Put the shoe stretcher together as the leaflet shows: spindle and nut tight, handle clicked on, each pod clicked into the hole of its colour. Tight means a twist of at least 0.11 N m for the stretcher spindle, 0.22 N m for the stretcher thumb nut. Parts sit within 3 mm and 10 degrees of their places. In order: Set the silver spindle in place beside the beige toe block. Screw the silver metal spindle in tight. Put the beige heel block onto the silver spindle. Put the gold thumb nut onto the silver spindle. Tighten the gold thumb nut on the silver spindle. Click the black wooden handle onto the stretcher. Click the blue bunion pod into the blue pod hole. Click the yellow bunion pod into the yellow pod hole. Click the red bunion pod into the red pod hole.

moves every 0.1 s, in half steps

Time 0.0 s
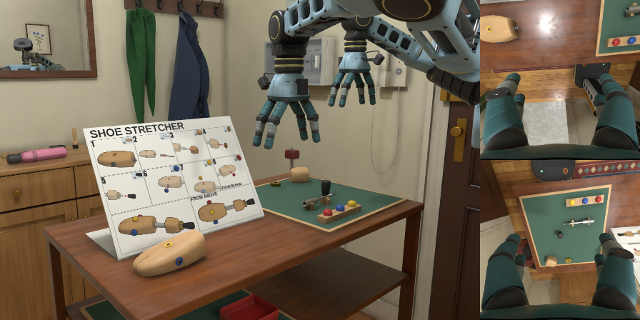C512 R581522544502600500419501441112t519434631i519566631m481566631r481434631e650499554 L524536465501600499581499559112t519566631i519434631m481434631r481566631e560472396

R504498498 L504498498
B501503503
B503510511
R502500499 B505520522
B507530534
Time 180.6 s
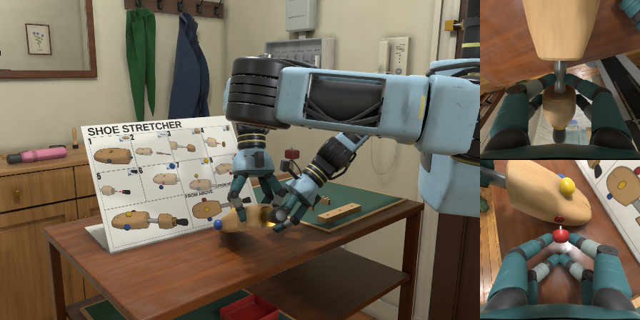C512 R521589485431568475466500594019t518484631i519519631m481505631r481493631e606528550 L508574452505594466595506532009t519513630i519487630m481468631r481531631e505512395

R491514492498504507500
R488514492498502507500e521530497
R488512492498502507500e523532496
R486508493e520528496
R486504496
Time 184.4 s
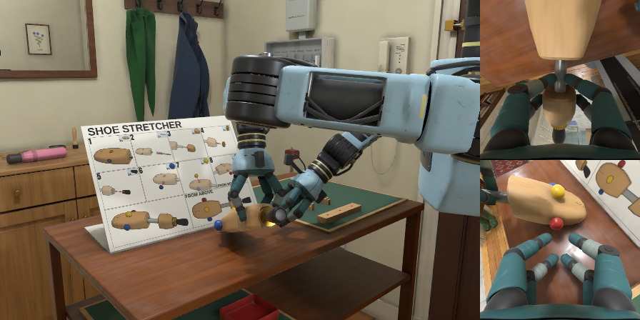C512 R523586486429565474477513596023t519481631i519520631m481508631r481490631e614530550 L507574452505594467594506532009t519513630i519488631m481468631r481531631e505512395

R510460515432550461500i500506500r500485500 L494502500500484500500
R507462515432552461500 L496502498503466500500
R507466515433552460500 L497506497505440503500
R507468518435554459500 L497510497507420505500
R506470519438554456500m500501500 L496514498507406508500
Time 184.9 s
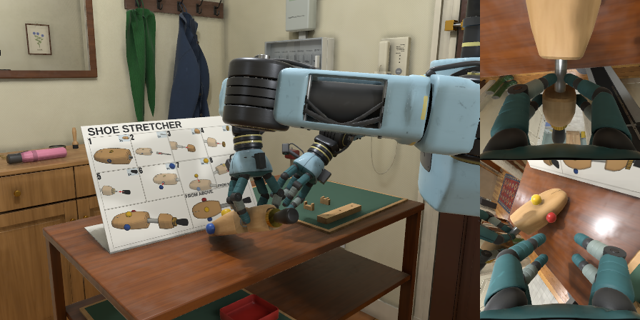C512 R527577490436569465524560576040t519472631i519528631m481527631r481472631e620525550 L507574451512595472582506557009t519513630i519488631m481468631r481531631e504513391

R507474520439554455500 L491516502508402509500
R508478525441554453500 L487516506506400510500
R510478526441554453500 L484518512506400513500
R510482526442556452500 L479518518503398513500
R510484526444556451500 L476518524502398514500
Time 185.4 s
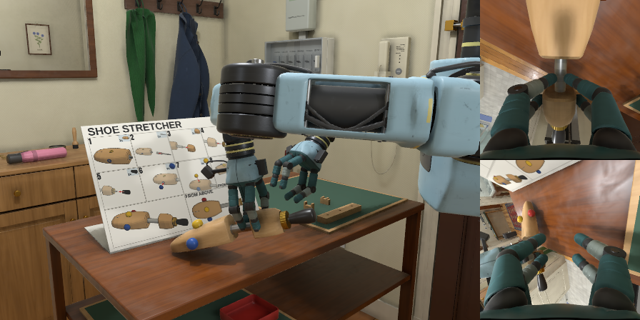C512 R529573494443571459563570534040t519472631i519528631m481528631r481472631e624522550 L506577452518597487532507594009t519513630i519488631m481468631r481531631e502514385

R511488528447556448500 L471520531502398514500
R513490531448556447500 L465522536499400514500e501490504
R515492532450556446500 L460524543498402515500e504486517
R516492534451556444500 L459526547495408515500
R519494537453556443500 L466534543493424517500
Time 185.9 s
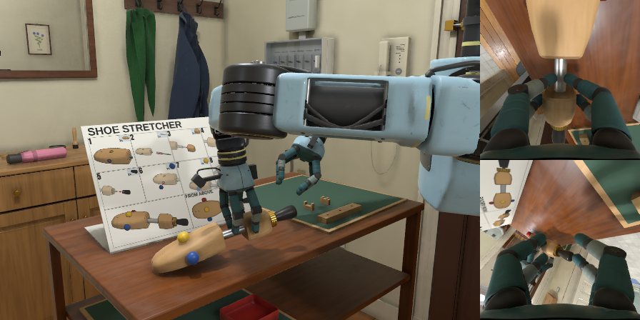C512 R534570501453574452588540475040t519472631i519528631m481528631r481472631e628520549 L500583459512599498456507590008t519513630i519488631m481468630r481531631e503515389

R521496540456554443500 L478542535490444519500
R526500551465546454500 L488542523489468518500
R531500557474534464500 L496536514490486516500
R532500557 L498528507494496511500
R528500547494508490500 L500522503495500507500
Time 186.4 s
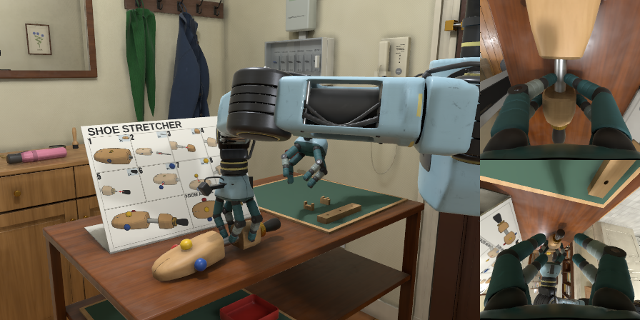C512 R540569510460575447583505444040t519472631i519528631m481528631r481472631e633518548 L498589463502600494435506576008t519513630i519488631m481468630r481531631e505516397

R516502531 L498516501
L497508503498500501500
L496504501
hold
hold
hold
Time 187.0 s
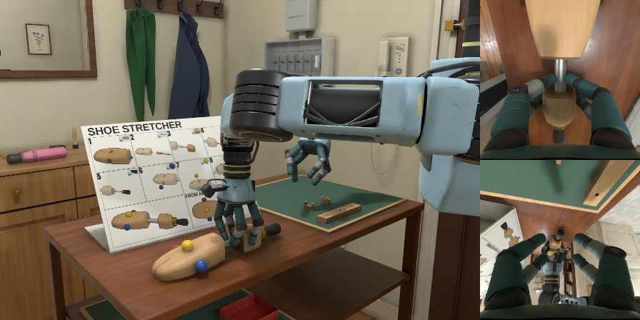C512 R543569514461575446582501442040t519472631i519528631m481528631r481472631e635517547 L498591464498600492435505576008t519513630i519488631m481468630r481531631e506517398

L496506501t500489496i499517492m499526492r499474492
L497504500t500496499i500506498m500509498r500491498
L497500500t500501500i500499500m500499500r500501500
L497490500t500503500i500497500m500497500r500503500
L494460500t500505500i500495500m500495500r500505500
L493426501502500499500t500524500i500476500m500483500r500517500
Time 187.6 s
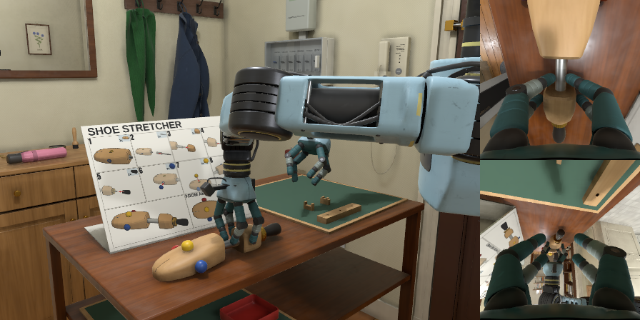C512 R543569514461575446582501442040t519472631i519528631m481528631r481472631e635517547 L498589463499600492435505576015t519516631i519485631m481465631r481534631e506516398

L493392501t500530500i500469500m500477500r500525500
L496378501m500484500r500517500
L496388501m500495500r500505500
L496414501m500505500r500495500
L496450501t500501500m500508500r500492500
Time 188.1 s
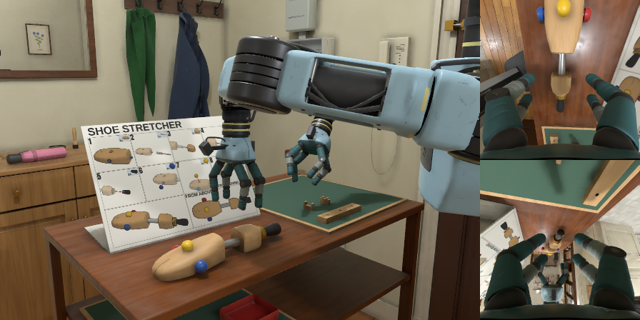C512 R543569514461575446582502442040t519472631i519528631m481528631r481472631e635517547 L498567463499600493435504576074t519545631i519455631m481448631r481552631e506506395

Lm500507500
hold
hold
hold
hold
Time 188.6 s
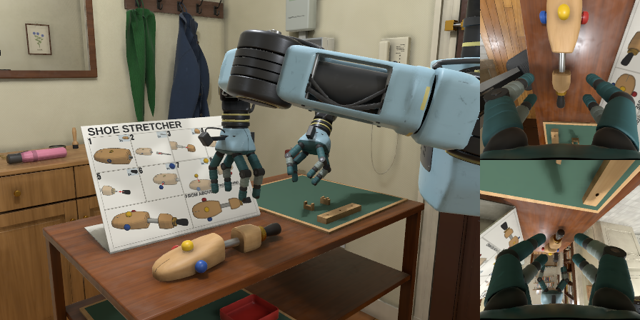C512 R543569514461575446582502442040t519472631i519528631m481528631r481472631e635517547 L498564463499600493435505576075t519546631i519455631m481454631r481546631e506504395

hold
hold
hold
hold
hold
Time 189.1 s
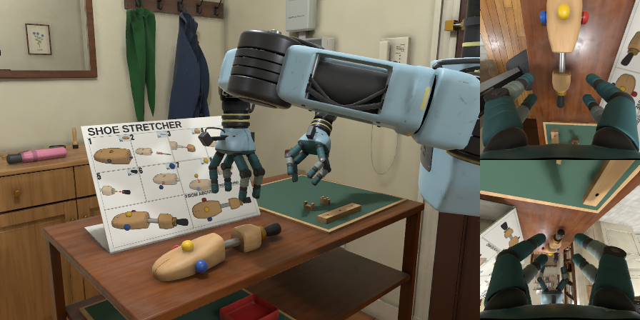C512 R543569514461575446582502442040t519472631i519528631m481528631r481472631e635517547 L498564463499600493435505576075t519546631i519455631m481454631r481546631e506504395

done
